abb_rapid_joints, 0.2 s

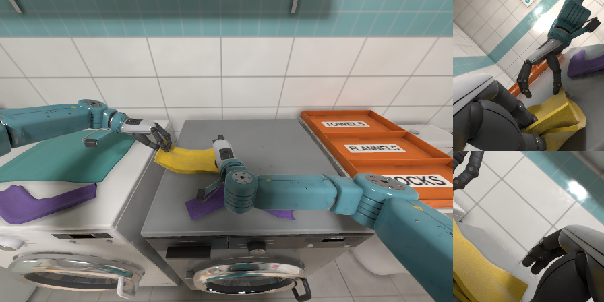R joints 82 18 -86 112 -8 -82 83, 596 25 42, 63 12 -77, 75 15 64, 57, tips 15 11 124, 21 83 125, 4 83 126. L joints 115 40 -123 56 1 74 79, 612 211 64, 1 -48 -88, -1 88 -48, 1, tips 15 -35 125, 22 -49 125, 3 -52 127. Torso joints 180. Base. Head 0 40. Camera 210 0 391, 76 0 -65, 0 -100 0
T_ROB_R: MoveAbsJ [81.5,18.3,-86.4,112.1,-7.8,-82.5,83.3], vmax, fine, tool0;
T_ROB_R: g_MoveTo 57.0;
T_ROB_R: Set_thumb [15.0,10.7,124.4];
T_ROB_R: Set_index [21.4,82.6,125.3];
T_ROB_R: Set_middle [4.1,82.7,125.5];
T_ROB_L: MoveAbsJ [114.6,40.1,-123.0,55.6,0.9,73.7,78.9], vmax, fine, tool0;
T_ROB_L: g_MoveTo 0.8;
T_ROB_L: Set_thumb [15.1,-34.6,125.2];
T_ROB_L: Set_index [21.8,-49.1,125.3];
T_ROB_L: Set_middle [3.2,-51.5,126.9];
Set_torso [179.7];
Set_base [0.0,0.0,0.0];
Set_head [0.0,40.2];

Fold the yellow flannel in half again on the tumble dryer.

T_ROB_R: MoveAbsJ [81.4,18.3,-86.5,112.0,-8.0,-82.3,83.4], vmax, fine, tool0;
T_ROB_R: g_MoveTo 59.7;
T_ROB_R: Set_thumb [15.1,8.5,124.5];
T_ROB_R: Set_index [21.4,82.8,125.3];
T_ROB_R: Set_middle [4.2,82.9,125.6];
T_ROB_L: MoveAbsJ [119.6,39.3,-124.4,59.9,-3.4,70.1,84.2], vmax, fine, tool0;
T_ROB_L: g_MoveTo 0.0;
T_ROB_L: Set_thumb [19.5,-71.9,106.6];
T_ROB_L: Set_index [17.7,-26.1,113.3];
T_ROB_L: Set_middle [5.4,-36.6,118.6];
Set_base [0.0,-0.1,0.0];
Set_head [0.1,40.1];
